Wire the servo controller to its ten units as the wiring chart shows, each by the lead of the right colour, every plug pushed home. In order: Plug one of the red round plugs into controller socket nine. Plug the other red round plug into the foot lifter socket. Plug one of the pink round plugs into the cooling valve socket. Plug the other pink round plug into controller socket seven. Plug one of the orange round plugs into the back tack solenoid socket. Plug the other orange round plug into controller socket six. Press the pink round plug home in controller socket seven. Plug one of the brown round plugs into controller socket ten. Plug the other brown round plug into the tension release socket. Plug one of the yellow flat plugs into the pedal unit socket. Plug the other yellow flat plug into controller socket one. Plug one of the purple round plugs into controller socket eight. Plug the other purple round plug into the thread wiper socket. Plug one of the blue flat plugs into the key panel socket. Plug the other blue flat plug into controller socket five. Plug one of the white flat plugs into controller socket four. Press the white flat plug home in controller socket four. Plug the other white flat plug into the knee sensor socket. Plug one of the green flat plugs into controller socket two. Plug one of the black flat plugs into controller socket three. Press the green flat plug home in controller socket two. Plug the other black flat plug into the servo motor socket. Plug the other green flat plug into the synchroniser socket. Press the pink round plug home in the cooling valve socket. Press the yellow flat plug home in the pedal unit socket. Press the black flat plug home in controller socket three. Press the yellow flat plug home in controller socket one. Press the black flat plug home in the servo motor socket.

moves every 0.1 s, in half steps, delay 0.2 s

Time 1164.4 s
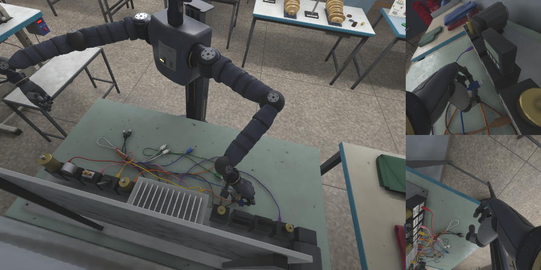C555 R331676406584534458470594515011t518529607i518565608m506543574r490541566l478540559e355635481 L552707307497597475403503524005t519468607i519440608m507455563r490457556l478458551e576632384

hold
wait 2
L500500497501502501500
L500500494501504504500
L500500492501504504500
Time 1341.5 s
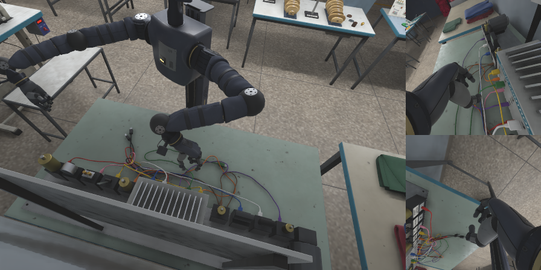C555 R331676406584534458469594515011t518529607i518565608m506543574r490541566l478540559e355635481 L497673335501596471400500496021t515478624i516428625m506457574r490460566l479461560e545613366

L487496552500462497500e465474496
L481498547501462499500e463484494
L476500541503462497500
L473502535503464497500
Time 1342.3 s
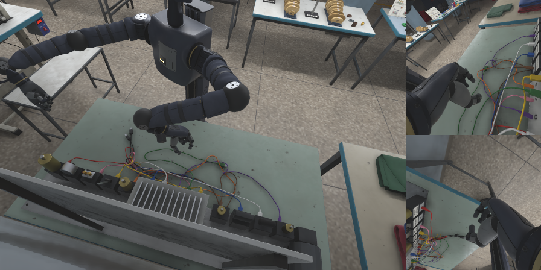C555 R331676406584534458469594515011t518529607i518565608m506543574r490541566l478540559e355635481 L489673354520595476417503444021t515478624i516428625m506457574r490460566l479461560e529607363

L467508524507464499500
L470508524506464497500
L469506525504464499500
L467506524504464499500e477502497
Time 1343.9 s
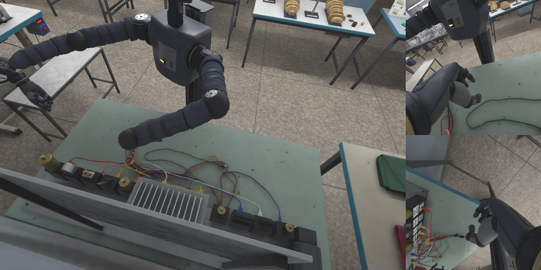C555 R331676406584534458469594515011t518529607i518565608m506543574r490541566l478540559e355635481 L461679376529594520511517402021t515478624i516428625m506457574r490460566l479461560e517613360

L470510518504464501500
L470510518503462503500e520502500
L470508518503462503500e523500500
L472508517504464504500e524504502
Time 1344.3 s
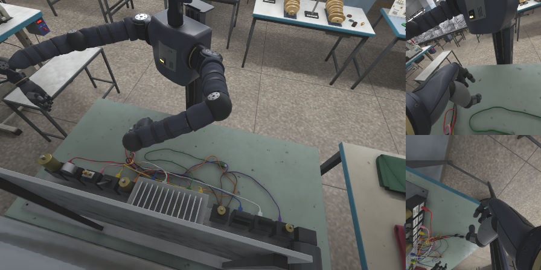C555 R331676406584534458470594515011t518529607i518565608m506543574r490541566l478540559e355635481 L454681381522593529537520409021t515478624i516428625m506457574r490460566l479461560e520615360

L473510515503464506500
L472510514501464504500
L470510513501464504500e528514500
L472510511503464506500e531524500
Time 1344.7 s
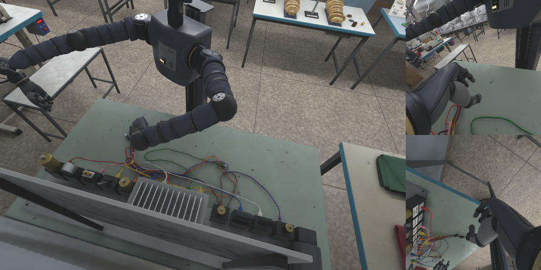C555 R331676406584534458470594515011t518529607i518565608m506543574r490541566l478540559e355635481 L447683384510593535559523423021t515478624i516428625m506457574r490460566l479461560e525616360

L472512511503464506500e528520500
L472512511501464504500
L472510514501464504500
L473510515503464503500
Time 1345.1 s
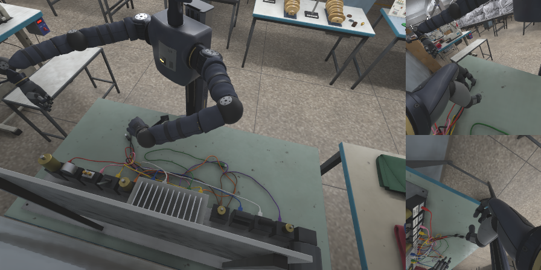C555 R331676406584534458470594515011t518529607i518565608m506543574r490541566l478540559e355634481 L440685387498592538577526442021t515478624i516428625m506457574r490460566l479461560e531619360

L472510514503462503500
L470512513503462503500
L470514515503464503500
L472514514501464501500
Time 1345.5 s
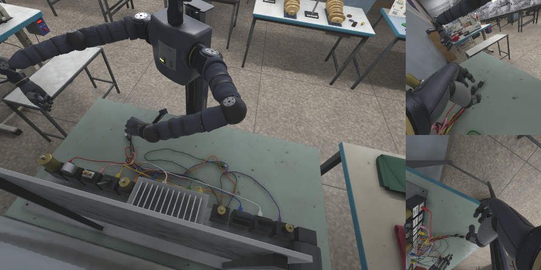C555 R331676406584534458470594515011t518529607i518565608m506543574r490541566l478540559e355634481 L433688390486592538589528465021t515478624i516428625m506457574r490460566l479461560e533619361

L472514511501464499500
L472514508501464496500
L475516506503464494500
L476516501503466492500
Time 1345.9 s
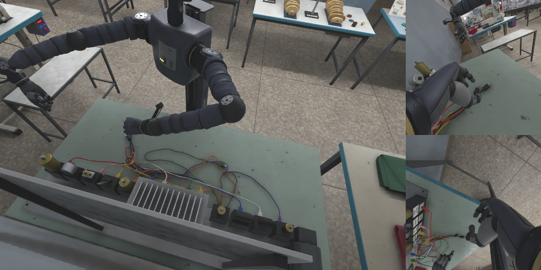C555 R331676406584534458469594515011t518529607i518565608m506543574r490541566l478540559e355634481 L427691392477591534595528490021t515478624i516428625m506457574r490460566l479461560e528615360

L477518500503466492500
L479520498503468489500
L482520496503468489500e442472510
L483518494503470489500e448480510
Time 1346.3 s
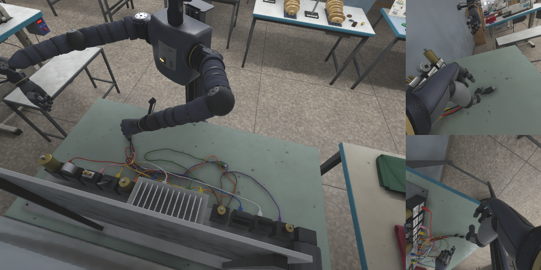C555 R331676406584534458469594515011t518529607i518565608m506543574r490541566l478540559e355634481 L422695392474592531596522516021t515478624i516428625m506457574r490460566l479461560e515607361

L484520496504472487500e450486510
L484518493504472487500e453490510
L487520493503470489500e458496508
L487518493503470489500e462500507
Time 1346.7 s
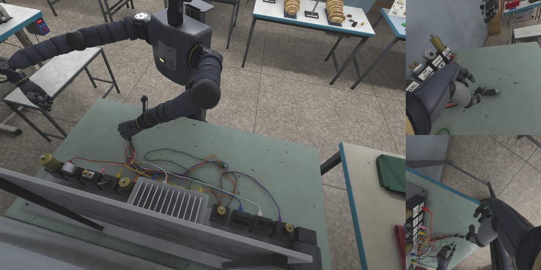C555 R331676406584534458469594515011t518529607i518565608m506543574r490541566l478540559e355635481 L418699391476593528592513537021t515478624i516428625m506457574r490460566l479461560e505603363

L487518496503472489500e465506504
L487516496504476490500e473512501
L490514493503480492500e482516498
L493510496501484496500e490516499
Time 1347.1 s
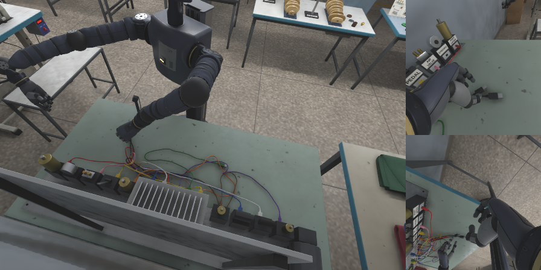C555 R331676406584534458469594515011t518529607i518565608m506543574r490541566l478540559e355634481 L415703389478594526583504556021t515478624i516428625m506457574r490460566l479461560e498605364

L496506499500490497500e494512497
hold
L499500499500498500500
hold
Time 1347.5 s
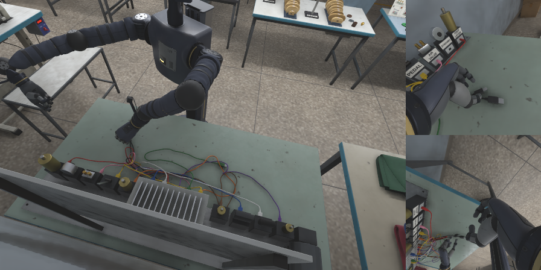C555 R331676406584534458470594515011t518529607i518565608m506543574r490541566l478540559e355634481 L414705389479595525577500564021t515478624i516428625m506457574r490460566l479461560e496607364

hold
hold
L500502500
L499506501e504514496
L499508501500498500500e506520494
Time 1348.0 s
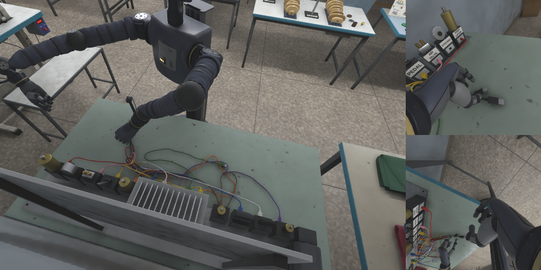C555 R331676406584534458470594515011t518529607i518565608m506543574r490541566l478540559e355635481 L414705388478595525576501565021t515478624i516428625m506457574r490460566l479461560e496608363

L501508501e507520493
L501508501e507520493
L499508501e506522494
L500510500e506522494
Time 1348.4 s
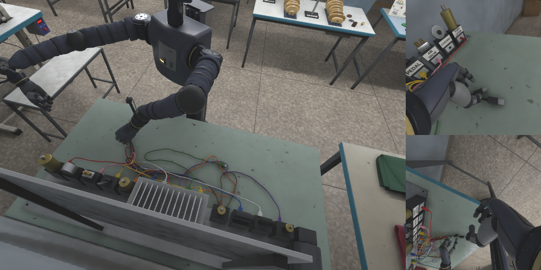C555 R331676406584534458469594515011t518529607i518565608m506543574r490541566l478540559e355635481 L414707389478595524576500565021t515478624i516428625m506457574r490460566l479461560e498612362

L501508499e509520494
L500508500e509520494
L499508499e506520494
L497502497e507516496
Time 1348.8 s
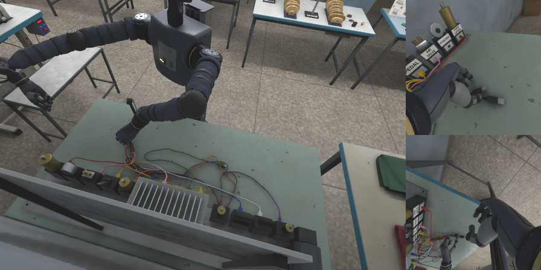C555 R331676406584534458469594515011t518529607i518565608m506543574r490541566l478540559e355635481 L414709388478595524576501565021t515478624i516428625m506457574r490460566l479461560e499616361

L496498496e506512497
L496496496e507510499
L493492496e504506499
L496494496e504508499
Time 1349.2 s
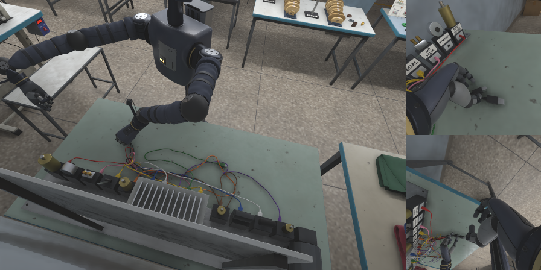C555 R331676406584534458470594515011t518529607i518565608m506543574r490541566l478540559e355635481 L413709388478595524576500565021t515478624i516428625m506457574r490460566l479461560e501619360

L496494496e504508499
L496496496e507510499
L494496494e509510497
L494494494e504510499
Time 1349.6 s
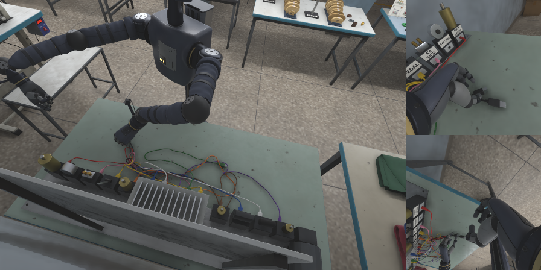C555 R331676406584534458470594515011t518529607i518565608m506543574r490541566l478540559e355635481 L412708387478595524576500565021t515478624i516428625m506457574r490460566l479461560e502620360

L496494496e504508499
L496494496e500504500
L496494496e499498501
L497494500e499496501
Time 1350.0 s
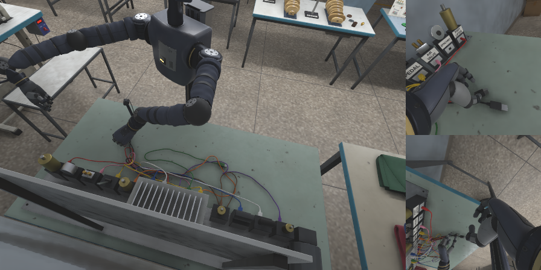C555 R331676406584534458469594515011t518529607i518565608m506543574r490541566l478540559e355635481 L411707386478595524576501565021t515478624i516428625m506457574r490460566l479461560e503622359

L503496503e499498501
L504494504e503496500
L507496504e503500500
L507494504e506500500
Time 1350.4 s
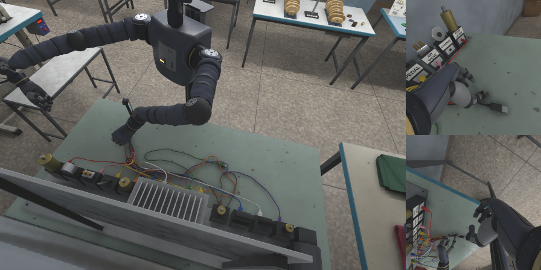C555 R331676406584534458470594515011t518529607i518565608m506543574r490541566l478540559e355635481 L410706386478595524576501565021t515478624i516428625m506457574r490460566l479461560e503621359

L506494506e503498500
Le503500500
L501498501
hold
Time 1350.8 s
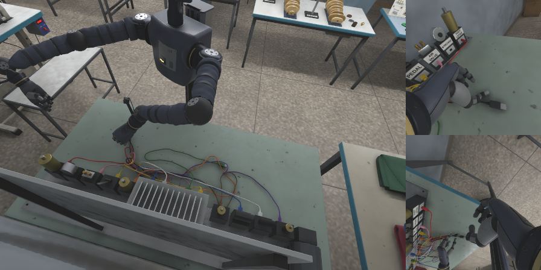C555 R331676406584534458470594515011t518529607i518565608m506543574r490541566l478540559e355635481 L412705387478595524576501565021t515478624i516428625m506457574r490460566l479461560e504621359

hold
hold
L503504503
L504506504501500499500
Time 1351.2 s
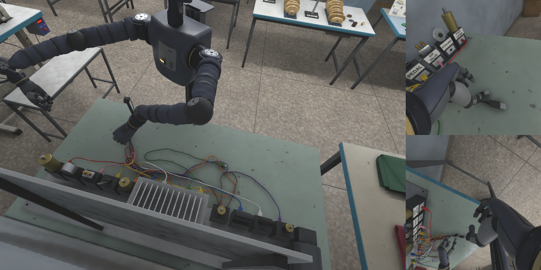C555 R331676406584534458469594515011t518529607i518565608m506543574r490541566l478540559e355635481 L412705387478595524576501565021t515478624i516428625m506457574r490460566l479461560e504620359

L506508506
L504508507
L503508506
L501508504
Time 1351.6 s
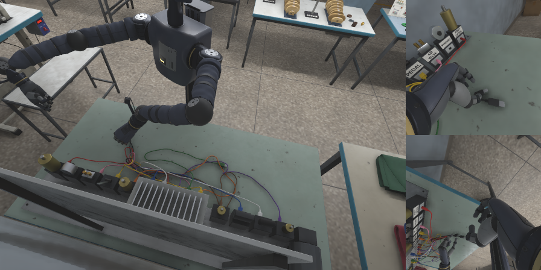C555 R331676406584534458469594515011t518529607i518565608m506543574r490541566l478540559e355635481 L413706388479595525576500565021t515478624i516428625m506457574r490460566l479461560e504622359

L501508504
L501510501
L500510500
L499508499
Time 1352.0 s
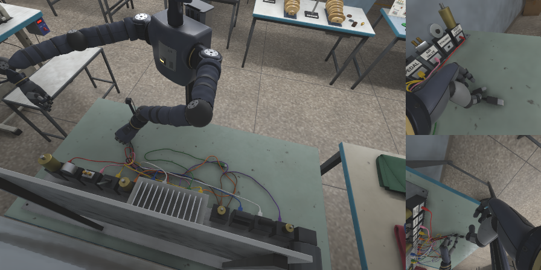C555 R331676406584534458470594515011t518529607i518565608m506543574r490541566l478540559e355635481 L413708389479594525576500565021t515478624i516428625m506457574r490460566l479461560e504624359

L499508499
L497506497
L494502494
L494498494t499500501
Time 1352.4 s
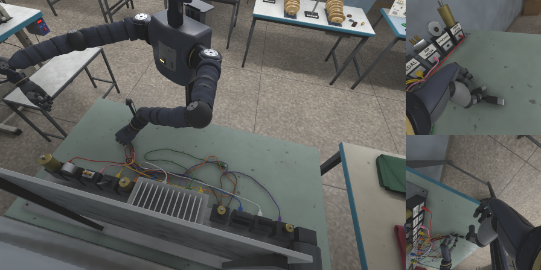C555 R331676406584534458469594515011t518529607i518565608m506543574r490541566l478540559e355635481 L413710388479594525576500565021t516478624i516428625m506457574r490460566l479461560e504625359

L494496494
L494494494
L493494493
L492496494
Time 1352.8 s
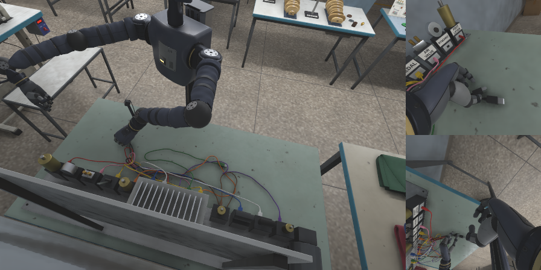C555 R331676406584534458470594515011t518529607i518565608m506543574r490541566l478540559e355635481 L411709387479594525576500565021t515479625i516428625m506457574r490460566l479461560e503624359

L492496494
L493496493
L494496494
L493496496
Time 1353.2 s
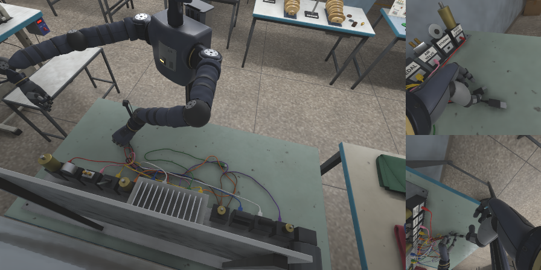C555 R331676406584534458470594515011t518529607i518565608m506543574r490541566l478540559e355635481 L410708386479594525576500565021t515478625i516428625m506457574r490460566l479461560e502623359

L493498496
L493498493
L494496494
L497494497t500500499
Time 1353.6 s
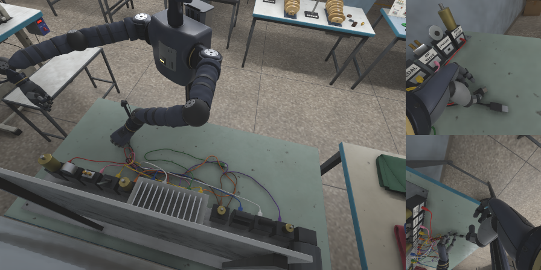C555 R331676406584534458469594515011t518529607i518565608m506543574r490541566l478540559e355635481 L408708384479594525576500565021t515478625i516428625m506457574r490460566l479461560e501623360

L503492500
L506490503
L507492504e499488501
L507496507e499490501
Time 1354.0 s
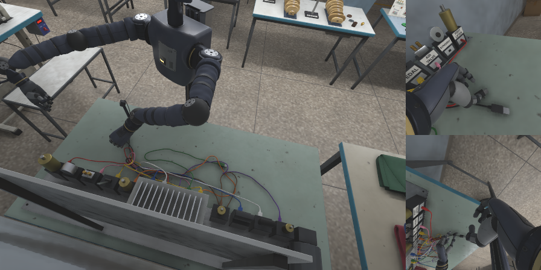C555 R331676406584534458470594515011t518529607i518565608m506543574r490541566l478540559e355635481 L408706384479594525576500565021t515478624i516428625m506457574r490460566l479461560e502622360

L507498507e499496501
L507498507e503502500
L506496506e504500499
L508498506e506502500
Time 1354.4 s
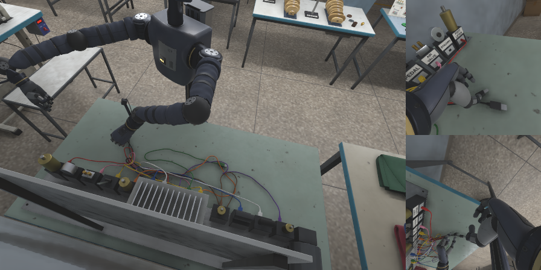C555 R331676406584534458470594515011t518529607i518565608m506543574r490541566l478540559e355634481 L409705386479595525576500565021t515478624i516428625m506457574r490460566l479461560e502620360

L508498506
L507498507
L504498504
hold
